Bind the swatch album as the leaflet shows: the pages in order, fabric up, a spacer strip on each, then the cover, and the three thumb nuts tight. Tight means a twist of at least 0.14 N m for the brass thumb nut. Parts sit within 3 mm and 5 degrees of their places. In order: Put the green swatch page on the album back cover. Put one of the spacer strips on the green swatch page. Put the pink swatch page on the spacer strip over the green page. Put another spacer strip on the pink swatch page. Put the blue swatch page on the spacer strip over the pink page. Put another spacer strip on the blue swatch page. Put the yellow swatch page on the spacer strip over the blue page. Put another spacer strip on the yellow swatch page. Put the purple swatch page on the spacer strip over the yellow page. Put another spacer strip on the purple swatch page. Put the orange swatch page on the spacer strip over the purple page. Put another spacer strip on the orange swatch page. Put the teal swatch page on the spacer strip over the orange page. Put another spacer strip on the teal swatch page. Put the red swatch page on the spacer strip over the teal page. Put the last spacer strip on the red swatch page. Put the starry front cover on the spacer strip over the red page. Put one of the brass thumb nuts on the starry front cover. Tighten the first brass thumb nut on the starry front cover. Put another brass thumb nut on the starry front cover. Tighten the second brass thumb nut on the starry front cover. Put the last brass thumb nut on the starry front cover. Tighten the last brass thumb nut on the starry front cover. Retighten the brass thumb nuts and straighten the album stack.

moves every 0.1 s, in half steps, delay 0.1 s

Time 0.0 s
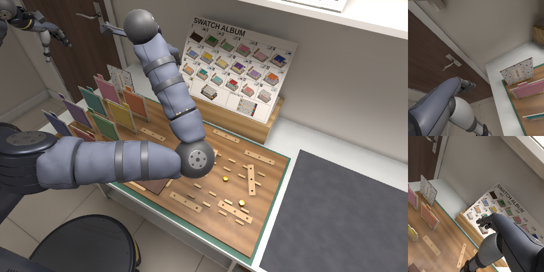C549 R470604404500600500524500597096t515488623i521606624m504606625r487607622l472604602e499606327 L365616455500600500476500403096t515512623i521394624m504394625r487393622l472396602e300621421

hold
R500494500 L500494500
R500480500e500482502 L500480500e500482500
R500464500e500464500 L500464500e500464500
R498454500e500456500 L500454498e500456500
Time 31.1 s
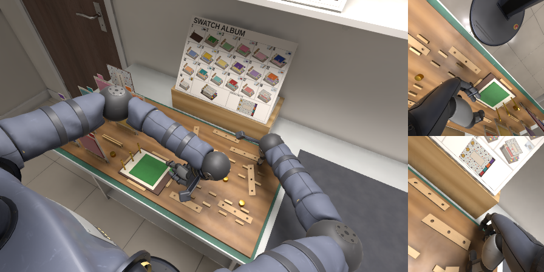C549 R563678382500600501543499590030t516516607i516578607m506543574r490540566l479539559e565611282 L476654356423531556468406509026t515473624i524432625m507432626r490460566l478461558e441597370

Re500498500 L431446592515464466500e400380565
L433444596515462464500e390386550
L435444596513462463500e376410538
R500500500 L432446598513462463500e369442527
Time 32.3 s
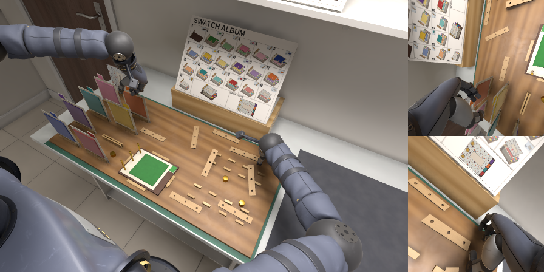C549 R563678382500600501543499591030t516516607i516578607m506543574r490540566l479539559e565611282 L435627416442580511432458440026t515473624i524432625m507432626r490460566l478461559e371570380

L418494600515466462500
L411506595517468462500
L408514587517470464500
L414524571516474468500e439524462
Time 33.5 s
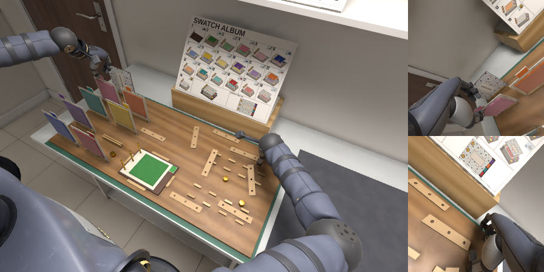C549 R563678382501600501543499591030t516516607i516578607m506543574r490540566l479539559e564611282 L402634448480597514452503412026t515473624i524432625m507432626r490460566l478461559e342581365

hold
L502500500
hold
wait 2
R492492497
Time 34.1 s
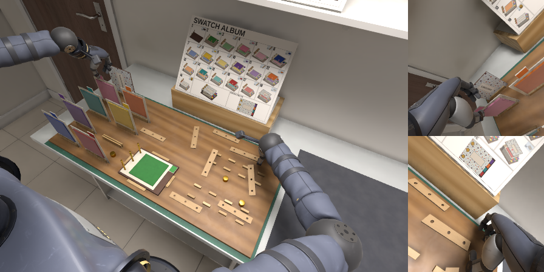C549 R563678382501600501543499591030t516516607i516578607m506543574r490540566l479539559e564611282 L403634448480597514452503412026t515473624i524432625m507432626r490460566l478461559e342581365

R480482495
R462478499
R449480505
R446494513
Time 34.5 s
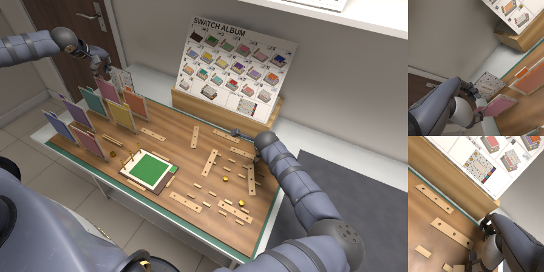C549 R557674382501600501543499590030t516516607i516578607m506543574r490540566l479539559e565610282 L403634448480597514452503412026t515473624i524432625m507432626r490460566l478461559e342581365

R451508520
R464518515498502502500 L502500500
R481516510
R493514505
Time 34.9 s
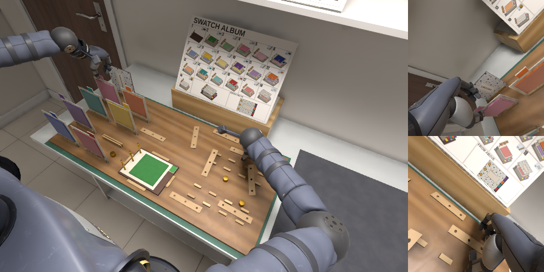C549 R548676385500600500543500590030t516516607i516578607m506543574r490540566l479539559e562612286 L403634448480597514452503412026t515473624i524432625m507432626r490460566l478461559e342581365

R498512502
hold
hold
hold
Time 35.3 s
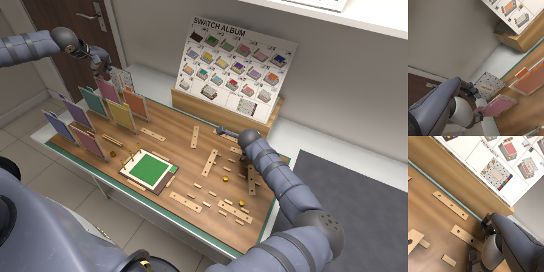C549 R547678386500600500543500590030t516516607i516578607m506543574r490540566l479539559e560614287 L403634448480597514452503412026t515473624i524432625m507432626r490460566l478461559e342581365

R498512500t500505499i500495500
R498524500
R500524500i501495500
R500516500t501503500i501495500
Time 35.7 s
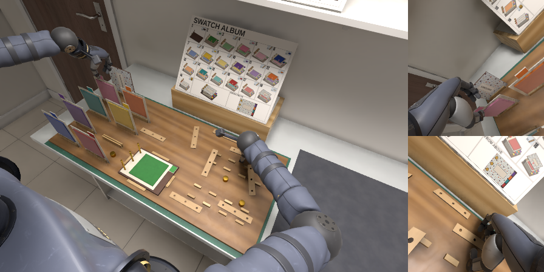C549 R547682386500600500543500590023t516520606i516573607m506543574r490540566l479539559e559615288 L403634448480597514452503412026t515473624i524432625m507432626r490460566l478461559e342581365

R500510500t501503500i501495500
R500506500i500495500
Rt500502500i500496500
Rt500503500i500496501
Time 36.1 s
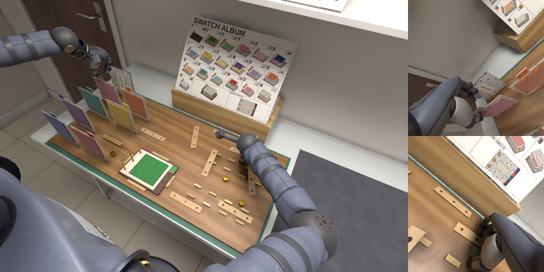C549 R547683386500600500543500590018t517523606i517569607m506543574r490540566l479539559e559616288 L403634448480597514452503412026t515473624i524432625m507432626r490460566l478461559e342580365

Rt500503500i500496501
Rt501504500i501496500
Rt501504500i501495500
Ri501495500
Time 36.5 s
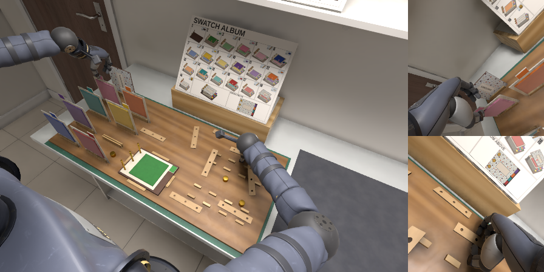C549 R547683386500600500543500590011t517527606i518564607m506543574r490540566l479539559e559616288 L403634448480597514452503412026t515473624i524432625m507432626r490460566l478461559e342581365

Rt500503500i500495500
Rt500503500i500498500
Rt500501499i500498499m500500499
Rt500502498i500497498m500500497r500500498l500500498
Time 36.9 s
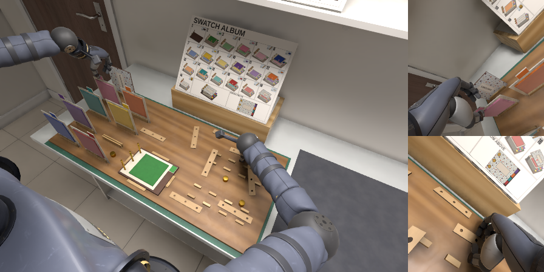C549 R547683386500600500543500590009t517529607i518562608m506543574r490540566l479539559e559616288 L403634448480597514452503412026t515473624i524432625m507432626r490460566l478461559e342581365

R500500498r500500497
R500496500t501504499i501495499m500500497r500500497l501500497
R498488500i501494498m500500497r500500497
R494478501500498500500t500504498i501493497m500500497r500500497l501501498e508484503
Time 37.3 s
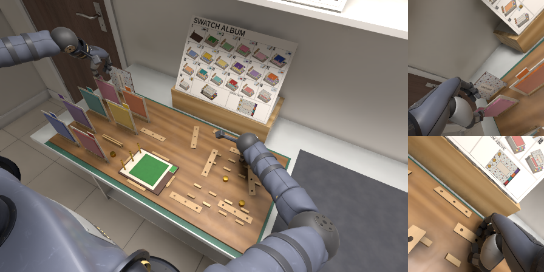C549 R547683386500600500543500590008t518529607i518562608m506544571r490540563l479539557e559616288 L403634448480597514452503412026t515473624i524432625m507432626r490460566l478461559e342581365

R475474503499488504500t500506497i501492497m500500497r500500497l500500498
R449472505499478508500
R423470504497468510500t500507496i502491496m500500497r500500497l500500498
R403466501498460512500
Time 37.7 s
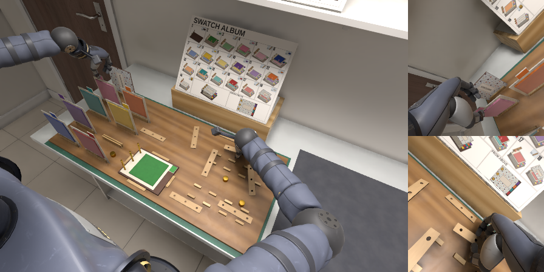C549 R539677386496600499533502594008t518530607i518562608m506544567r490540560l479539555e560613288 L403634448480597514452503412026t515473624i524432625m507432626r490460566l478461559e342581365

R391464498500454512500m500500497r500501498l501501498
R388466491500452512500e496486514
R386466489503452510500e494486517
R389470487505452509500m500501498r499501499l500501499
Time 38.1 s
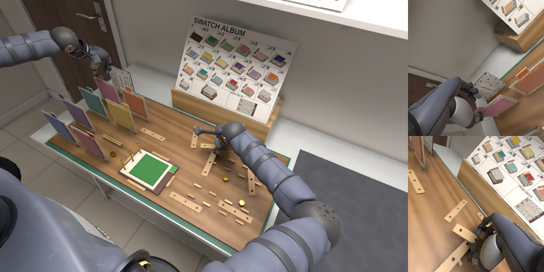C549 R515670385489599496499504600008t518530607i518562609m506544564r491541558l479540552e559611291 L403634448480597514452503412026t515473624i524432625m507432626r490460566l478461559e342581365

R387474485505450507500
R387474483505450505500
R383476482506452503500t499507497r500501499l500501499
R382480480506452503500
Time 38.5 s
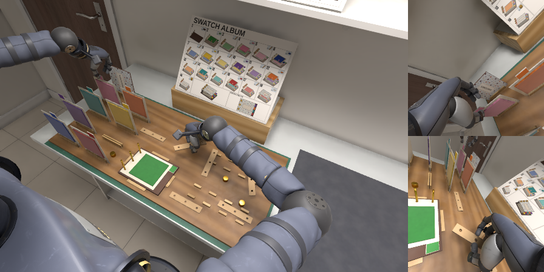C549 R490664381487599496462499593009t518530607i518562609m506545563r490541557l479541552e556610296 L403634448480597514452503412026t515473624i524432625m507432626r490460566l478461559e342581365

R379484482506454501500e459496547
R381488484504456497500
R383494486503456494500
R385498487503456494500
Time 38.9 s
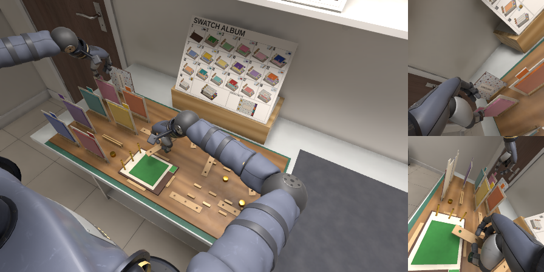C549 R465661377490599495433497574008t517530607i518562609m506545563r490542556l478542551e547610306 L403634448480597514452503412026t515473624i524432625m507432626r490460566l478461559e342581365

R396500490503462494500
R410502494501468494500
R434502495501476496500
R460504497500484498500
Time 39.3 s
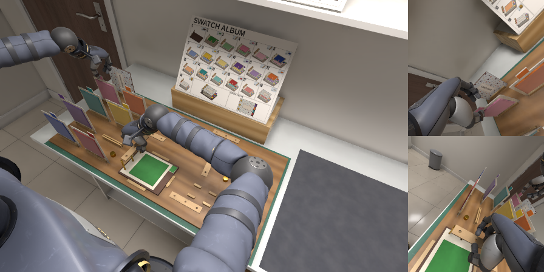C549 R443661375496600494415500553008t517530607i518562609m506545563r490542556l478542551e531610317 L403634448480597514452503412026t515473624i524432625m507432626r490460566l478461559e342581365

R482506500500492500500
R494506499
R500508500e500498500
R500508500
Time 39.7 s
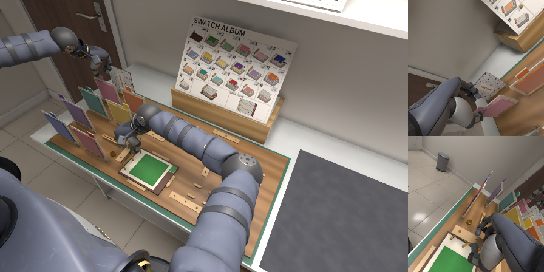C549 R439662375497600494412500548008t517530607i518562609m506545563r490542556l478542551e526610319 L403634448480597514452503412026t515473624i524432625m507432626r490460566l478461559e342581365

R500504500
hold
R502502498
hold
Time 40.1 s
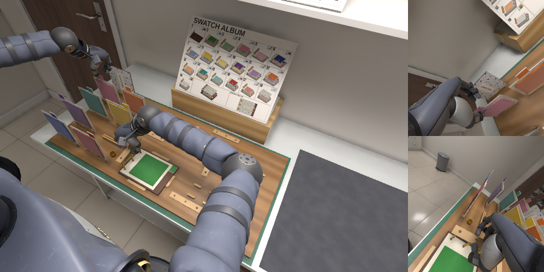C549 R439663375497600494412500548008t517530607i518562609m506545563r490542556l478542551e526610319 L403634448480597514452503412026t515473624i524432625m507432626r490460566l478461559e342581365

hold
hold
R500502500496502501500 L503512496502500500500
R500504498494504503500 L505528495502502500500
R500506498492506503500 L504548497
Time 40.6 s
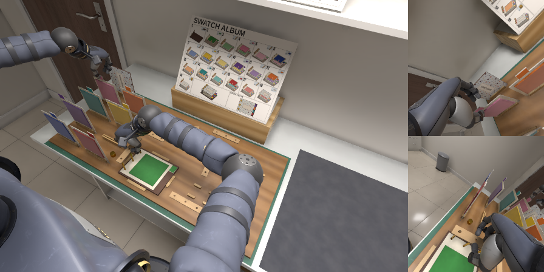C549 R440664375496600493413500549008t517530607i518562609m506545563r490542556l478542551e526611319 L403635448480597514452503412026t515473624i524432625m507432626r490460566l478461559e342581365

R500506498492506503500 L503560496
R500506500 L500550498
R500506500 L500530500
R498506500 L500512498
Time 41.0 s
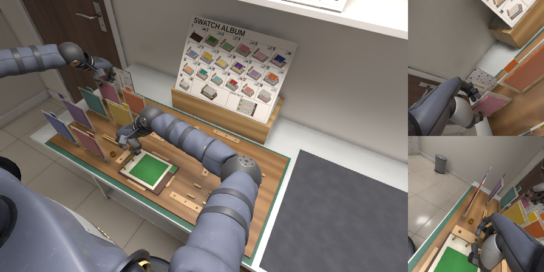C549 R440665374494599488414501552008t517530607i518562609m506545563r490542556l478542551e525612319 L403646447480597515451503413026t515473624i524432625m507432626r490460566l478461559e343584365

R498506498
R500508500
R502508500 L500500500
R500508500
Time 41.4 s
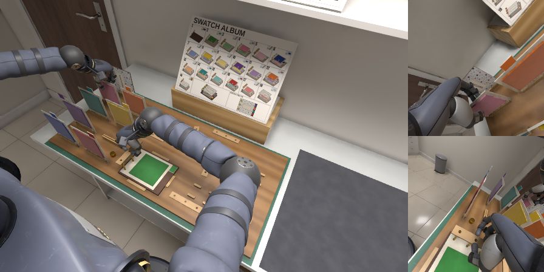C549 R439667374494599488414501552008t517530607i518562609m506545563r490542556l478542551e525613319 L404647447480597515452503413026t515473624i524432625m507432626r490460566l478461559e343584365

R500508500
L500500500
hold
hold
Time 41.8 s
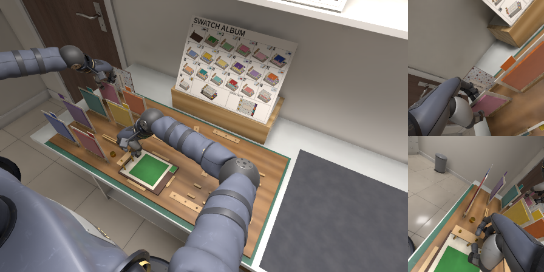C549 R439668374494599488414501552008t517530607i518562609m506545563r490542556l478542551e525614319 L403647447480597515452503413026t515473624i524432625m507432626r490460566l478461559e343584365

R500512498t501509496i501489494r500501499 Lt500495500i500505500m500506500
R500524498500498500500t502510495i502488493
R500528498 Lt500495500i500505500m500506500
R500522498 Lt500495500i500505500m500506500
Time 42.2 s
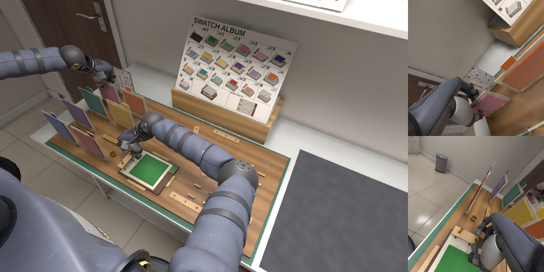C549 R439672374494599488414501551008t518530607i519562608m506545563r490543556l478542551e524616318 L403647447480597515452503413016t515469624i524437625m507438626r490460566l478461559e343584366

R500514498 Li500505500m500506500
Lt499496500i500505500m500506500
Lt499495500i500506500m499501499
Lt500495500i500501500
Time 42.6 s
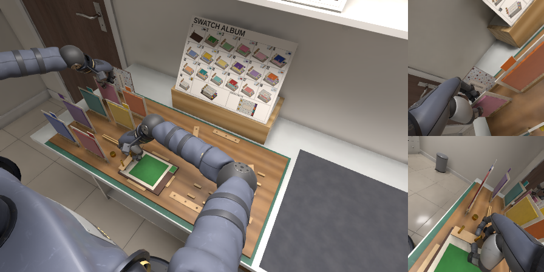C549 R439674374494599488414501551009t518530607i519562608m506545563r490543556l478542551e524617318 L404647447480597515451504413007t515464625i524442626m507442626r490460566l478461559e343584366

Rt501508496i501491496 Lt500495500
Rt500503499i500497499 Lt500496500i499502499m500501500
Rt500499500i500501500 Lt501494497i499507498m500505498r500500499l501500499
Rt500497500i500502500 Lt501488495i498511497m500508497r500500497l501500497
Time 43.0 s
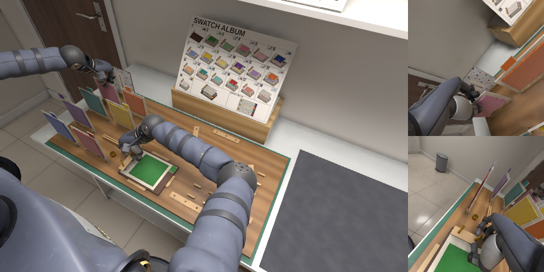C549 R439674374494599488414501551009t518530608i519562608m506545563r490543556l478542551e524617318 L404647447480597515451504413004t515460625i524442626m506441626r490460566l478461559e343584366

Rt500496500i500504500 Lt502483492i498513495m499510495
R500502498t500495500i500505500 Lr500500497l501500497
Rt499497500i499506500m500499505r500498504l500498504 Li497511496r500500497l501500498
Rt499498499m500498507r500499503 Li497511496m500508496l500500498
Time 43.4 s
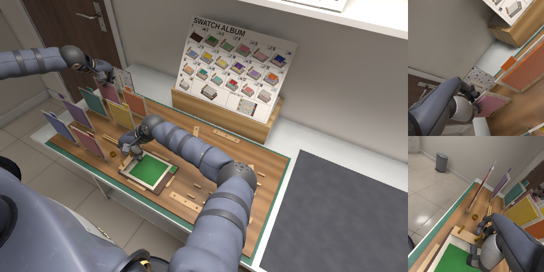C549 R439674374494599489414501551016t518524607i519567608m506544564r490542556l478542551e524617318 L404647447480597515452504413001t515459624i524444626m505443625r490460562l479461556e343584366

Rt499500499i498502499m500499509r500498507l501498508 Lr500500497l500500498
Rm500500506r500499504l501499506 Lt502484494l500500498
Ri499500500m500501504l501499506 Lr500499497l500499498
R500502498r500500502l500500507
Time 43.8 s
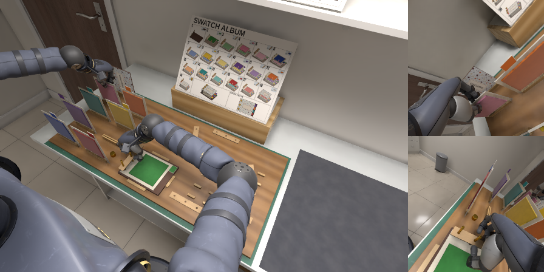C549 R439673374494599489414501551017t517524606i517569607m506543572r490540562l479539557e524616318 L404647447480597515452504413001t515459624i524444626m506443625r490460559l479460553e343584366

R500496500m500500502r500500502l500500507 L500496498
R500482500r500500502l500501506 L500480498r500499498l500499499
R498468500r500500502 L500458498500502502500
R500456498500498502500l501500500e501492504 L506420497500512514500e504474503
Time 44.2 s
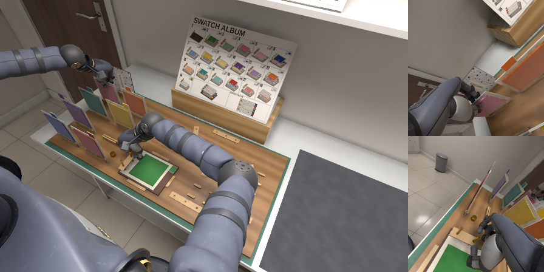C549 R439671375494599488414501551017t517524606i517569608m506543574r490540565l479539564e524616318 L403646447480597514451502413001t516459624i524443626m506443625r490459557l478459552e343584365

R507450493502492502500l501499497e513472506 L515390490500522528500r499499499l500499499e515464510
R536452489504480501500 L529384480503526537500e526460518
R564456488506466501500l500500498 L540388473505528541500
R589462484508456501500l500500498 L553396465506530543500
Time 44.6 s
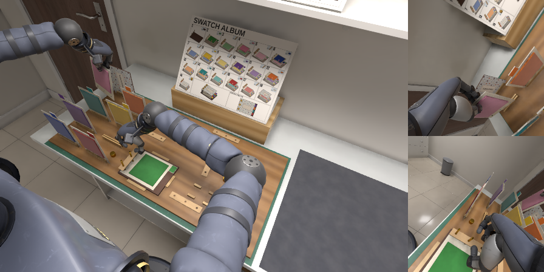C549 R444661373495599490409500542017t517524606i517569608m506543575r490540566l479538562e528610319 L407623445463591521439493421001t515459624i524444626m506443625r490458556l478458551e345578367

R606464476510450501500 L561406452508528543500
R611472466510448503500 L567420434506526545500
R612486461508446503500 L573438423504524547500e567452527
R613500457508446501500 L578464416498522546500e579450527
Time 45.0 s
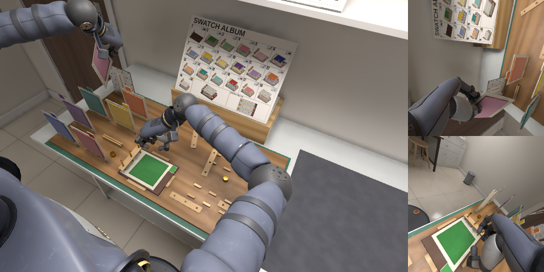C549 R466654368496600496400496506017t517524606i517569608m506543575r490540566l479539560e540609312 L419604434441573535429474435001t515460624i524444626m506443625r490458556l478458551e355569372

R615510457508446503500 L579488408494520546500e591454526
R615518455506446503500 L576514401490518545500e600468525
R614522451506446503500 L572536399486514543500e606478522
R612526450506446501500 L566552400485514540500e614472511
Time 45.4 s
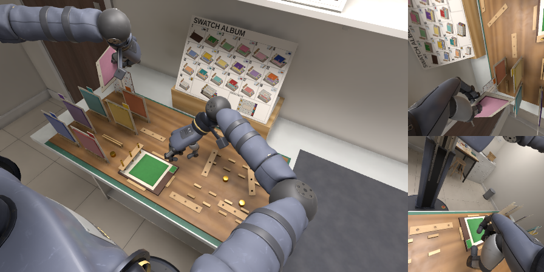C549 R494657357494600501408495461017t517524606i517569608m506543575r490540566l479539560e553610300 L437603411424550542435444449001t515460624i524444626m506443625r490458556l478458551e379559379

R611530454506446501500 L562560401483514540500e619458498
R615534457504448501500 L555566402483514538500e627458487
R616536459504448501500 L551572406481516536500e625486486
R618534461506446501500 L546580411479516536500e618520490
